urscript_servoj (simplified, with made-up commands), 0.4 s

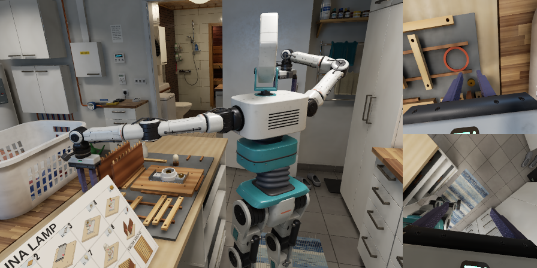R joints -7 122 33 104 -53 102 -150, 349 -368 319, 0 0 -100, 0 -100 0, 128. L joints 86 86 -94 27 -84 86 -97, 230 817 52, 0 1 -100, 62 79 0, 42. Torso joints 407. Base. Camera -895 761 647, 86 -38 -33, -42 -91 -3
right: servoj([-0.1300, 2.1299, 0.5753, 1.8104, -0.9163, 1.7861, -2.6260])
right: rq_move(0)
left: servoj([1.5072, 1.4953, -1.6375, 0.4698, -1.4609, 1.5034, -1.6944])
left: rq_move(171)
set_torso([0.407])
set_base([0.000, 0.000, 0.0000])

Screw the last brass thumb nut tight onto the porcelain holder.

left: servoj([1.4817, 1.5144, -1.6403, 0.6020, -1.4403, 1.4773, -1.5922])
set_base([0.000, 0.000, -0.0002])
